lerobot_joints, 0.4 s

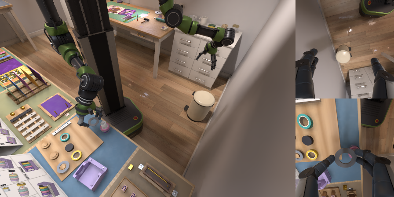R joints -3 -10 100 -40 -81 -100, 415 -275 126, 0 -1 -100, -27 96 -1, 48, tips 0 -32 145, 12 32 147, -12 34 147. L joints 41 33 51 -27 -113 -45, 443 594 168, 0 0 -100, -100 0 0, 126, tips 0 75 145, 12 -74 147, -12 -74 147. Torso joints 843. Base. Camera 882 -278 761, -51 40 -76, 59 81 3
{"right_j1.pos": -2.6, "right_j2.pos": -10.1, "right_j3.pos": 99.7, "right_j4.pos": -39.6, "right_j5.pos": -81.0, "right_j6.pos": -99.7, "right_grip.pos": 38, "right_thumb_x.pos": 0.0, "right_thumb_y.pos": -32.4, "right_thumb_z.pos": 145.3, "right_index_x.pos": 11.5, "right_index_y.pos": 32.0, "right_index_z.pos": 146.5, "right_middle_x.pos": -11.5, "right_middle_y.pos": 34.1, "right_middle_z.pos": 147.0, "left_j1.pos": 40.8, "left_j2.pos": 32.7, "left_j3.pos": 50.8, "left_j4.pos": -27.2, "left_j5.pos": -113.4, "left_j6.pos": -45.0, "left_grip.pos": 100, "left_thumb_x.pos": 0.0, "left_thumb_y.pos": 75.2, "left_thumb_z.pos": 145.4, "left_index_x.pos": 11.5, "left_index_y.pos": -74.1, "left_index_z.pos": 146.5, "left_middle_x.pos": -11.5, "left_middle_y.pos": -74.1, "left_middle_z.pos": 146.5, "t1.pos": 842.7, "forward.pos": 0.0, "left.pos": 0.0, "turn_left.pos": 0.0}

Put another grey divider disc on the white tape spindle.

{"right_j1.pos": -9.1, "right_j2.pos": -7.6, "right_j3.pos": 95.4, "right_j4.pos": -39.9, "right_j5.pos": -83.5, "right_j6.pos": -94.3, "right_grip.pos": 27, "right_thumb_x.pos": 0.0, "right_thumb_y.pos": -25.1, "right_thumb_z.pos": 143.9, "right_index_x.pos": 11.5, "right_index_y.pos": 25.8, "right_index_z.pos": 145.7, "right_middle_x.pos": -11.5, "right_middle_y.pos": 25.4, "right_middle_z.pos": 145.8, "left_j1.pos": 40.8, "left_j2.pos": 32.6, "left_j3.pos": 50.9, "left_j4.pos": -27.2, "left_j5.pos": -113.4, "left_j6.pos": -45.0, "left_grip.pos": 100, "left_thumb_x.pos": 0.0, "left_thumb_y.pos": 75.2, "left_thumb_z.pos": 145.4, "left_index_x.pos": 11.5, "left_index_y.pos": -74.1, "left_index_z.pos": 146.5, "left_middle_x.pos": -11.5, "left_middle_y.pos": -74.1, "left_middle_z.pos": 146.5, "t1.pos": 842.7, "forward.pos": 0.1, "left.pos": 0.0, "turn_left.pos": 0.0}
